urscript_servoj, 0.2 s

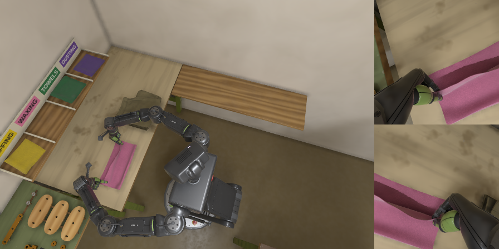R joints 83 20 -92 50 94 -78 41, 580 -130 48, -58 23 -78, 79 -8 -61, 0, tips 9 41 124, 18 50 125, 7 45 62, -10 43 56, -22 42 51. L joints 84 24 -94 56 96 -77 44, 566 137 47, -59 -24 -77, -78 -8 62, 0, tips 14 -39 126, 17 -54 126, 7 -45 63, -10 -43 56, -22 -42 51. Torso joints 381. Base. Camera -4 187 1429, 12 -40 -91, -95 -30 0
servoj([1.4516, 0.3485, -1.6024, 0.8646, 1.6489, -1.3664, 0.7079]) # right
rq_move(255) # right
set_thumb([0.009, 0.041, 0.124]) # right
set_index([0.018, 0.050, 0.125]) # right
set_middle([0.007, 0.045, 0.062]) # right
set_ring([-0.010, 0.043, 0.056]) # right
set_little([-0.022, 0.042, 0.051]) # right
servoj([1.4664, 0.4126, -1.6423, 0.9774, 1.6730, -1.3445, 0.7619]) # left
rq_move(255) # left
set_thumb([0.014, -0.039, 0.126]) # left
set_index([0.017, -0.054, 0.126]) # left
set_middle([0.007, -0.045, 0.063]) # left
set_ring([-0.010, -0.043, 0.056]) # left
set_little([-0.022, -0.042, 0.051]) # left
set_torso([0.381])
set_base([0.000, 0.000, 0.0000])

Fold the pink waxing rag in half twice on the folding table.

set_thumb([0.016, 0.053, 0.120]) # right
set_index([0.019, 0.040, 0.121]) # right
set_ring([-0.011, 0.042, 0.056]) # right
set_little([-0.021, 0.041, 0.052]) # right
set_thumb([0.017, -0.056, 0.121]) # left
set_index([0.019, -0.038, 0.120]) # left
set_little([-0.021, -0.042, 0.051]) # left
